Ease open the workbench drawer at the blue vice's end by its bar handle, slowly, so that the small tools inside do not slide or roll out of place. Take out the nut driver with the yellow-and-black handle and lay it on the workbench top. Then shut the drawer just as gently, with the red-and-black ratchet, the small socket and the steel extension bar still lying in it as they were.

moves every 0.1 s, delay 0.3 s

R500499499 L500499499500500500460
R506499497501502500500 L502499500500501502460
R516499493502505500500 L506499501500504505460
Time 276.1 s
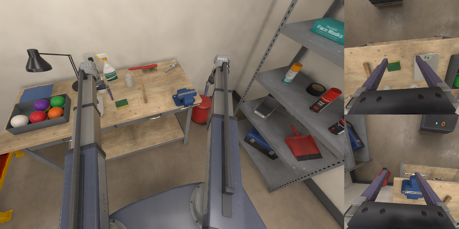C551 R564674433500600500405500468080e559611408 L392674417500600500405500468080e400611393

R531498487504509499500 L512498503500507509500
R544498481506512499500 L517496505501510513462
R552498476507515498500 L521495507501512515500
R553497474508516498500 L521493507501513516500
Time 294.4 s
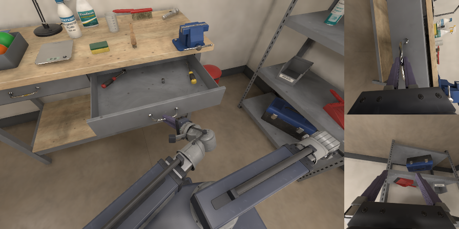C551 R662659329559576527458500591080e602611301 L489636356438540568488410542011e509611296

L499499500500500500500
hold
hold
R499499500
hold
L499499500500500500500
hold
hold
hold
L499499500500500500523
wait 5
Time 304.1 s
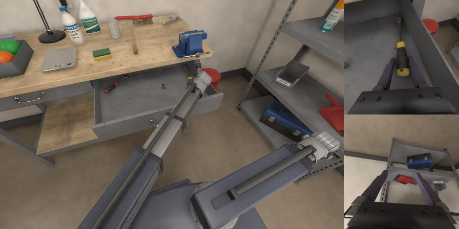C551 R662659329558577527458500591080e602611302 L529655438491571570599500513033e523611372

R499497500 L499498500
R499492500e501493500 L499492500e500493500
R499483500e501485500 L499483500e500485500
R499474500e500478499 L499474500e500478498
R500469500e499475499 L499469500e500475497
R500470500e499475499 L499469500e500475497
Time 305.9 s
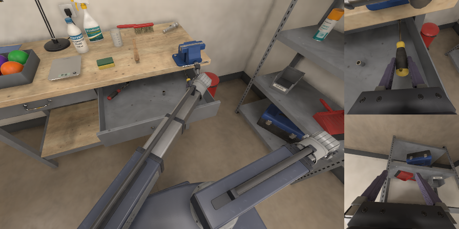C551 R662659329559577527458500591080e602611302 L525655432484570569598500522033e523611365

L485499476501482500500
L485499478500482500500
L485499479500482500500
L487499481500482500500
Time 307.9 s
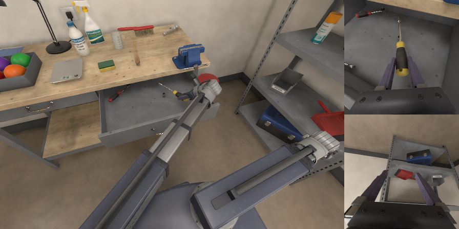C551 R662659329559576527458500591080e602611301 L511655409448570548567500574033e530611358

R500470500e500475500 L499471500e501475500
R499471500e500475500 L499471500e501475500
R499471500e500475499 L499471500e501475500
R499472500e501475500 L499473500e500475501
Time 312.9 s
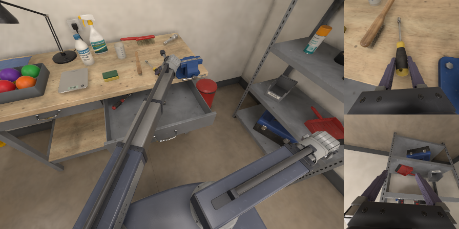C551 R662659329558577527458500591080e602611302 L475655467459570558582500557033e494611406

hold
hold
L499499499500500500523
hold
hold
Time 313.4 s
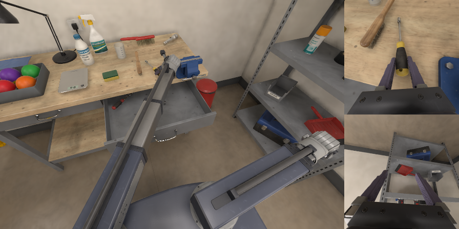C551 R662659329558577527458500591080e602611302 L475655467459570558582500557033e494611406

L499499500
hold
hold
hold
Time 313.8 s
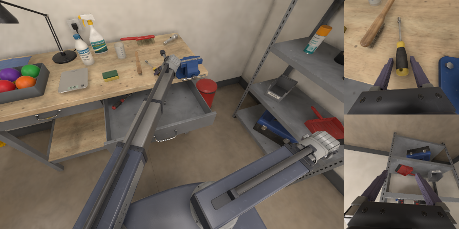C551 R662659329558577527458500591080e602611302 L475655466459570558582500557056e494611406

hold
R499496500 L499497500
R499490500e500492500 L499491500e500492500
R499482499e500483500 L499482500e500483500
R499474499e499477499 L499475499e500477499
R499472499e500475500 L499473499e500475499
R499476500e500478500 L499477499e500478500
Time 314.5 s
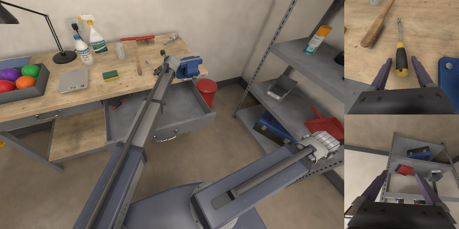C551 R662659329559577527458500591080e602610302 L475655466459570558582500557056e494610406

R499485500e501486501 L499486500e500486500
R499494500
L499499500
hold
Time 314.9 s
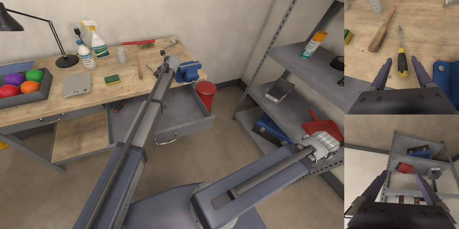C551 R662659329559577527458500591080e602611302 L475655466459570558582500557056e494611406

hold
L499498500
L499493500503500502500
L499487500506500504500
L499477499511500507500
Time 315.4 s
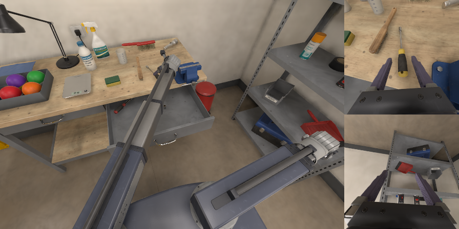C551 R662659329558577527458500591080e602611302 L475655466459570558582500557056e494611406

L500470497514499509500
L508468485517497507500
L516472473517494502500
L524480459515492496500
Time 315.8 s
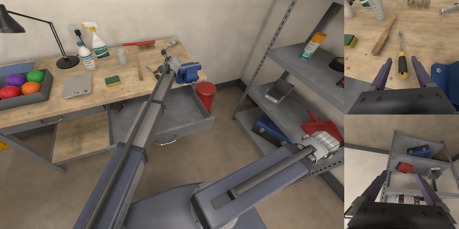C551 R662659329558577527458500591080e602611301 L475650466455561565582500558056e497611401

L525489453512491492500
L525494449511491489500
L524496447511490488500
L522496447511490488500
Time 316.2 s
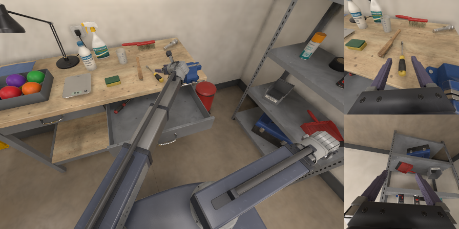C551 R662659329558577527458500591080e602611302 L482641455449547572577488563056e506611385

L520496446511490488478
L517496446511490488500
L516496444511490488500
L513496444511490488500
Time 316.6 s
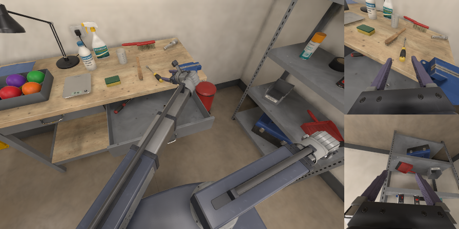C551 R662659329558577527458500591080e602611302 L492639432446544572563465569056e514611365

L511496443512490488500
L508496443512490487500
L507495443512490487500
L504496443512490487500
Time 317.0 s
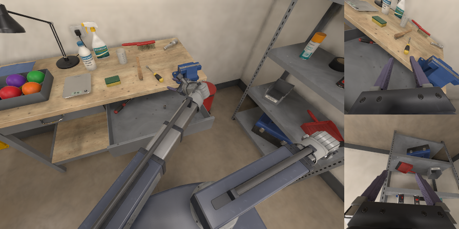C551 R662659329558577527458500591080e602611302 L498638411444542571547445569034e519611345

L502495442513490487500
L498495443513490487500
L496496444513490488500
L493496445512490488500
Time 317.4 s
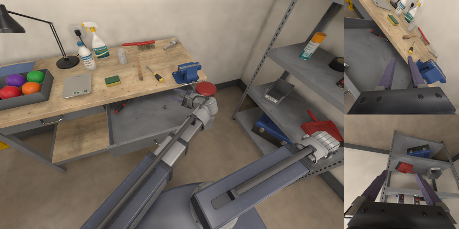C551 R662659329558577527458500591080e602611302 L500636388442540571527427563034e520611325

L492496446513490488500
L489496448513491488500
L488496452512492488500
L489497463509494491500
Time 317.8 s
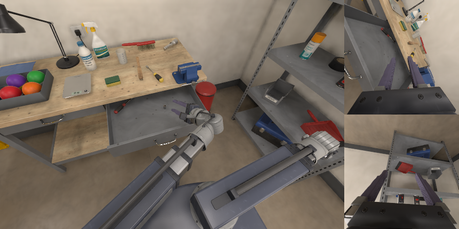C551 R662659329558577527458500591080e602611302 L499635367439537570506414551034e518611306

L492498475506495494500
L495499488503497497500
hold
hold
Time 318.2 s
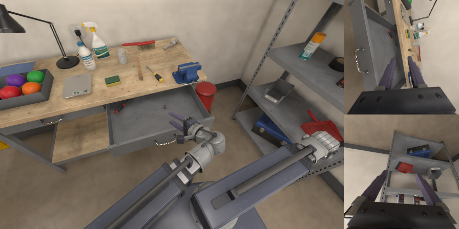C551 R662659329558577527458500591080e602611302 L495633351438536570491408539034e514611292

hold
hold
hold
L498499501
hold
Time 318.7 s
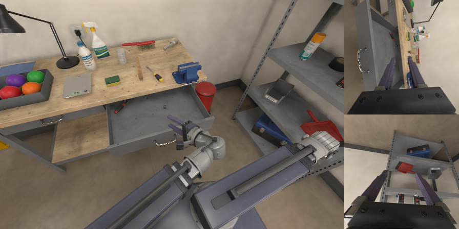C551 R662659329558577527458500591080e602611302 L495633350437535569490408538034e514611292

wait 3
R499501500 L499502500
R499506500e500507500 L499507500e500507500
R499512500e500513500 L499513501e500513500
R499517501e500518500 L499518501e500518500
R499522501e501522501 L499522501e500522500
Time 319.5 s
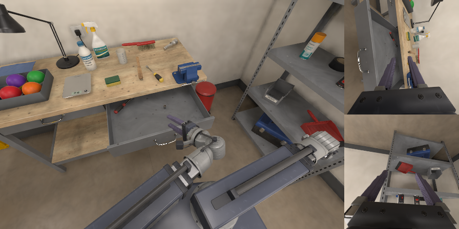C551 R662659329558577527458500591080e602610302 L495633350437535569490408538034e514610292

R499526500e502524501 L499527500e499524500
R499531500e504525501 L499531500e499525501
R499530500e503525501 L499531500e499525501
R499528501e501525501 L498528500e499525500
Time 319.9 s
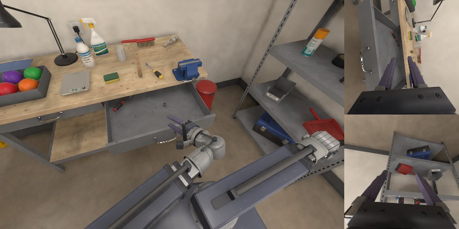C551 R662659329558577527458500591080e603611302 L495634350437536569490408538034e514611292

R498527500e500525500 L498527500e499525500
R499527500e500525500 L499527500e500525500
R499527500e500525500 L499527500e500525500
R499526500e500525500 L499526500e500525500
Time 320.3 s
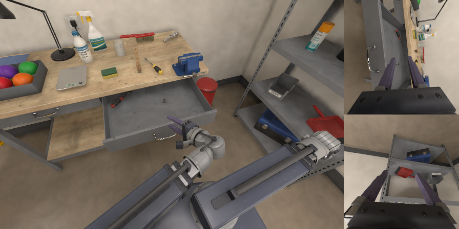C551 R662660329557578526458500591080e603610302 L495634350437537569489409539034e514610292

R499528500e501525500 L499528500e500525500
R499528500e501525501 L499528501e500525501
R499528501e501525501 L499528501e500525500
R499528501e500525501 L499527500e500525500
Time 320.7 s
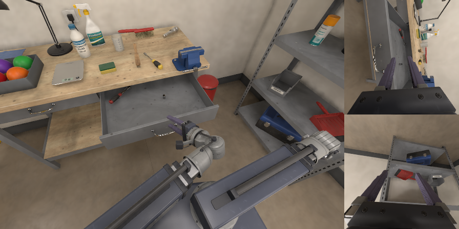C551 R662660329557578526458500591080e603611302 L495634350437537569489409539034e514611292

R499527500e500525500 L499527500e500525500
R499527500e500525500 L499527500e500525500
R499526500e500525500 L499526500e500525500
R499526500e500525500 L499526500e500525500
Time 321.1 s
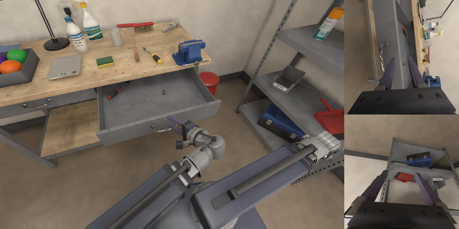C551 R662660329557578526458500591080e603611302 L495634350438537569489409539034e514611292

R499527500e500525500 L499527500e500525500
R499527500e500525500 L499527501e500525500
R499524501e499525500 L499524501e500525500
R499519500e497523499 L499519500e500523499
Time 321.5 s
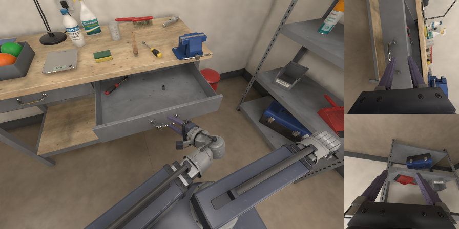C551 R662660329557578526458500591080e603610302 L495634350437537569489409539034e514610292

R499514500e498517499 L499514500e500517499
R499507500e499509499 L499507500e500509499
hold
hold
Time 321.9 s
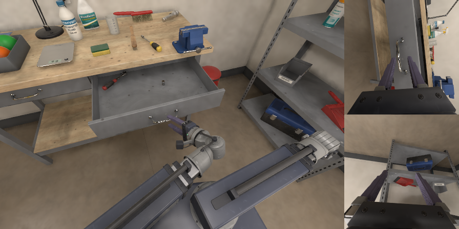C551 R662659329558577527458500591080e602611302 L495633350437535569490408538034e514611292

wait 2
L492505507498500498500
L486510514496500496500
L484512517496500496500
L488509513497500496500
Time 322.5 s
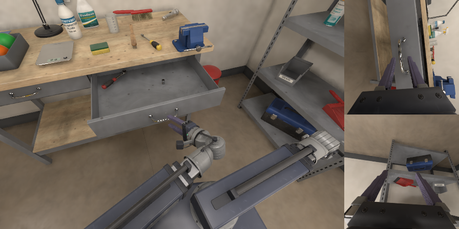C551 R662659329558577527458500591080e602611302 L494634351437536569490408538034e514611292

L493505507498500498500
hold
L499500501
L499500500500500500472
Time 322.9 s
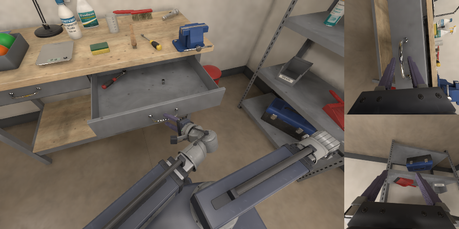C551 R662659329558577527458500591080e602611302 L490637356439542567485411542034e509611297

hold
hold
hold
hold
hold
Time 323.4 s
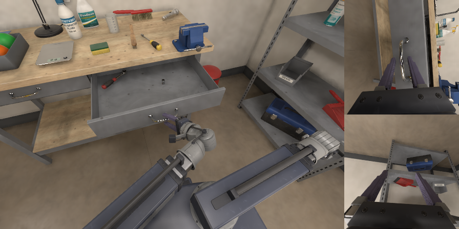C551 R662659329558577527458500591080e602611302 L490638356439542567485411543028e509611297

hold
hold
hold
hold
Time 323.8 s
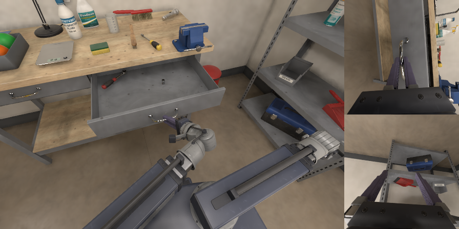C551 R662659329558577527458500591080e602611302 L490638356439542567486411543011e509611297

L498499503
L497500505
L496500510
L494500514
L493500519
L492500521
L491500523
